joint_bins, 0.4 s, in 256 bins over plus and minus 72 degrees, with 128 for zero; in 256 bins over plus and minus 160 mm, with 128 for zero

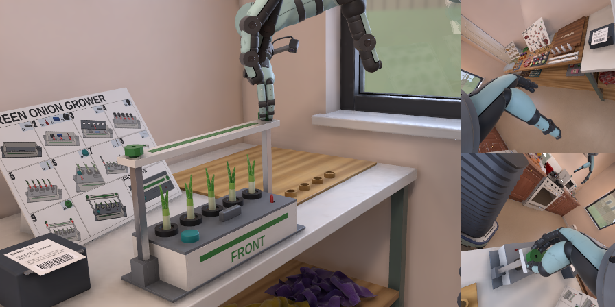R joints 0 99 -19 89 -64 80 64, 323 -493 234, -1 0 -100, 27 96 -1, 20, tips 12 23 104, 21 55 105, 6 57 105. L joints 91 59 -70 118 99 -101 112, 457 114 383, 0 0 -100, -100 0 0, 81, tips 13 10 103, 18 -89 104, 3 -90 105. Torso joints 405. Base. Camera 613 518 421, -20 -95 -25, -97 22 -5

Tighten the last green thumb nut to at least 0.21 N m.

98 144 140 137 163 94 143 17 128 128 128 128 128 128 128 128 128 128 128 128 128 128 128 128 255 128 128 128 128 128 128 128 128 128 128 128 128 128
